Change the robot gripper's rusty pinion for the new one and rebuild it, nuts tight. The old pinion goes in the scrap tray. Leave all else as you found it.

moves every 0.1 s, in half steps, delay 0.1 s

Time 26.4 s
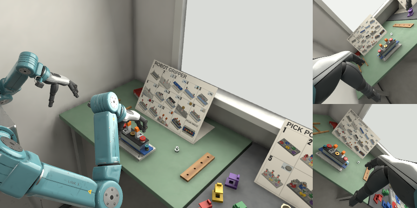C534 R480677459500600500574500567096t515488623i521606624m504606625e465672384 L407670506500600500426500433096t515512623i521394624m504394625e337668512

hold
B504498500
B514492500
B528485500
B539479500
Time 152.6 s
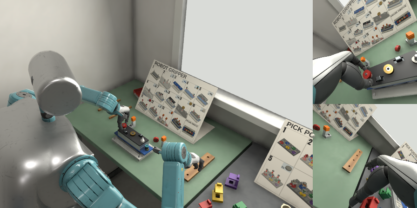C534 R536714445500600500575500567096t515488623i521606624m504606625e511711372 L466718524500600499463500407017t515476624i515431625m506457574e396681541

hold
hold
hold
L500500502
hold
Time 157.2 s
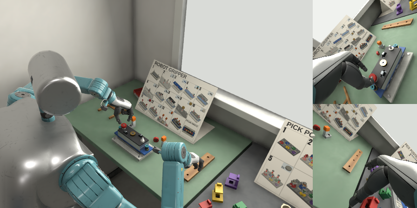C534 R536714445500600500575500567096t515488623i521606624m504606625e511711372 L469707525500600500408500460021t518478624i515428625m507456566e380671545

L564484492500516500500t498503500m500501507
L580520490500524500500m500500505
L589544489500530500500e567516486
L589560489500532500500t499500500
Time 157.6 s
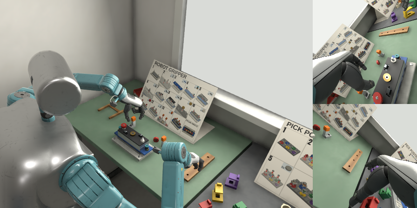C534 R536714445500600500575500566096t515488623i521606624m504606625e511711372 L484709523499600500403499476025t516481624i515425625m507457573e394672544

L584564491500534500500
L580564492500532498500m499500501
L574558491500528498500
L556544492500522498500
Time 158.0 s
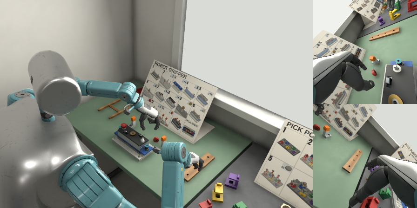C534 R536714445500600500575500566096t515488623i521606624m504606625e511711372 L502722521499600500400499498025t515481624i515425625m506457574e408677538

L535528497500514498500
L514516500
hold
hold
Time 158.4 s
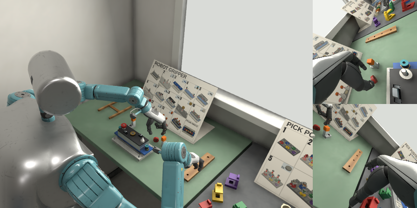C534 R536714445500600500575500567096t515488623i521606624m504606625e511711372 L506726520499600500400499505025t515481624i515425625m506457574e412679535

L500500500
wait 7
L496510501t500498500i500502500
L494522501500498500500t501490499i501510499m500500498
L495536503500496500500t500497500i500502500m500499500
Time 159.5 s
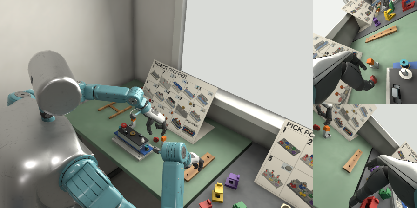C534 R536714445500600500575500567096t515488623i521606624m504606625e511711372 L506727520500600500400500504023t515480624i516426625m506457574e411680535

L497542504t499501500
L500538502t499504500
L500528500
L500516500t500501500
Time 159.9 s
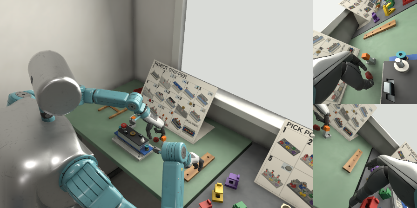C534 R536714445500600500575500567096t515488623i521606624m504606625e511711372 L505735521500600500400500503022t515479624i516428625m506456574e410684534

hold
hold
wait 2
Lt500495500i499504500
hold
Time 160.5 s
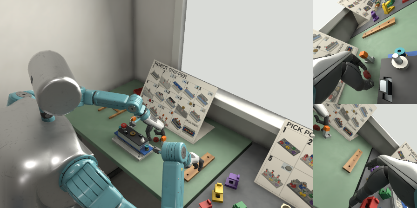C534 R536714445500600500575500567096t515488623i521606624m504606625e511711372 L505736521500600500400500503021t515478624i515428625m506456574e410684534

Li500505500
Lt500496500i500505500
Li500505500
Lt500497500i500505500
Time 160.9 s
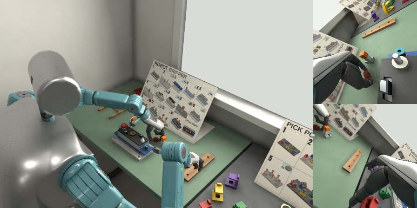C534 R536714445500600500575500567096t515488623i521606624m504606625e511711372 L505736521500600500400500503013t515473624i515434626m506456574e410684534

Lt500499500i500501500
Lt501496499i501505498
Lt501490498i502511497m500500497
Lt501486496i502514495
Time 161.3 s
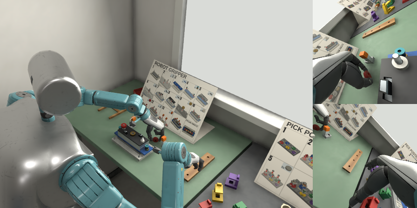C534 R536714445500600500575500567096t515488623i521606624m504606625e511711372 L505736521500600500400500503012t515472624i516436625m506456573e410684534

Li502513496m500500497
Lt501486496i501513496m500500497
L500498500m500500497
L500496500m500500497
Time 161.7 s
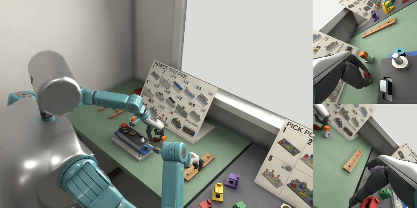C534 R536714445500600500575500567096t515488623i521606624m504606625e511711372 L505736521500600500400500503011t515472624i515436625m506456569e410684534

L500488500
L500480500m500500497
L501476504496496499500
L500482510488490496500m500500497
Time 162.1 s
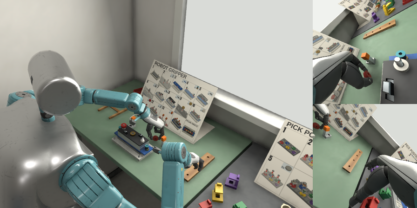C534 R536714445500600500575500567096t515488623i521606624m504606625e511711372 L505733521500600499400500502011t515472624i515436625m506456566e410683535

L500490516481484495500e485498508
L499498518475478494500m500499497
L501500518473476492500
L499504518473476492500
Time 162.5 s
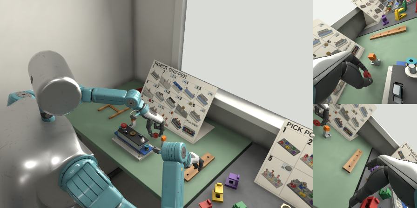C534 R536714445500600500575500567096t515488623i521606624m504606625e511711372 L506731524506598482401504487011t515472624i515436625m506455563e407684536

L500504516473476492500
L500504516473476492500
L499504518471476492500
L499504518471476492500
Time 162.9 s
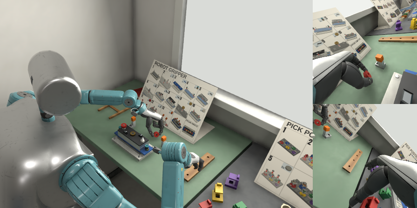C534 R536714445500600500575500567096t515488623i521606624m504606625e511711372 L506732527516592465405505468011t515472624i515436625m506455562e403688536

L500506516473476494500
L500508514473476494500
L500510514475478492500
L498514512481484493500
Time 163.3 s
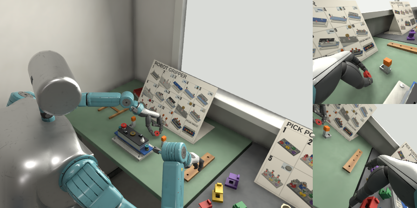C534 R536714445500600500575500567096t515488623i521606624m504606625e511711372 L506733530528582451412501452011t515472624i515436625m506455562e399692535

L499518508488490496500
L501520504
L502516500498498500500
L500508500
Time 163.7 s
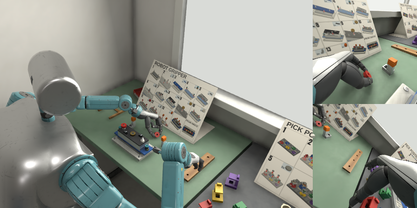C534 R536714445500600500575500567096t515488623i521606624m504606625e511711372 L507737531532579448415500448011t515472624i515436625m506455562e399694534

hold
hold
hold
hold
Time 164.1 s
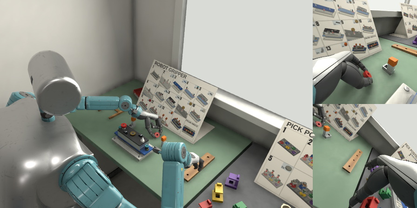C534 R536714445500600500575500567096t515488623i521606624m504606625e511711372 L507737531532579448415500448011t516471624i515436625m506455562e399694534

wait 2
Lt500493498i501507498
Lt499500500i500501500
Lt500501500i500499500
Lt500502500i500499500
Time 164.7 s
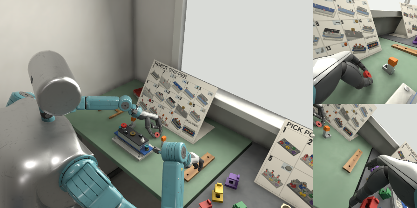C534 R536714445500600500575500567096t515488623i521606624m504606625e511711372 L506737531532579448415500448013t515472624i515435625m506455562e399694534

Lt500502500i500498500
Lt500503500i500498500
Lt500508500i500491500m500501504
Lt500513500i500486500m500502507
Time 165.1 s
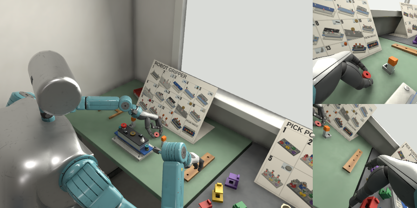C534 R536714445500600500575500567096t515488623i521606624m504606625e511711372 L506737531532579448415500448017t515475624i515432625m506455562e399694533

Lt500512500i500487500m500501508
Lm500500507
Lm500500505
hold
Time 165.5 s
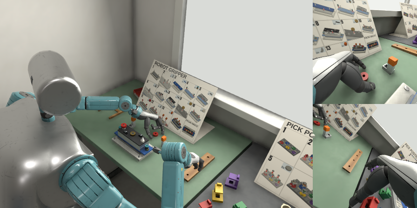C534 R536714445500600500575500567096t515488623i521606624m504606625e511711372 L506737531532579448415500448035t515488624i515418625m506456572e399694533

hold
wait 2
L500498500
hold
L500496502
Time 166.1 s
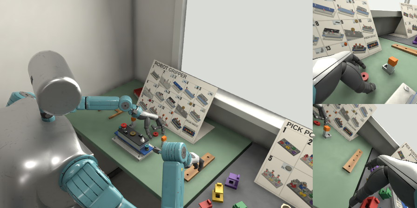C534 R536714445500600500575500567096t515488623i521606624m504606625e511711372 L507737531532579448415500448036t515489624i515418625m506457574e399694534

L500490502
L500478502
L500474500506502503500
L500480500515506508500
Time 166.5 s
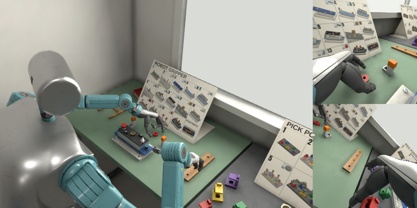C534 R536714445500600500575500567096t515488623i521606624m504606625e511711372 L506733531531580449414500448036t515489624i515418625m506457574e399692535

L500488500526508514500
L500490498532508515500e519468511
L500490498534510515500
L500492500536510518500
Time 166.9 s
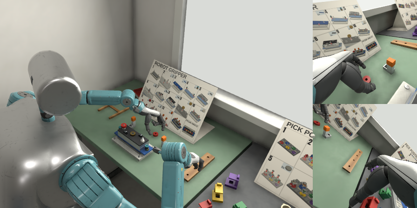C534 R536714445500600500575500567096t515488623i521606624m504606625e511711372 L506731531520592466411502454036t515489624i515418625m506457574e402687536

L500492498536510518500
L501492496534510517500
L500494498534510517500
L500494498532508517500
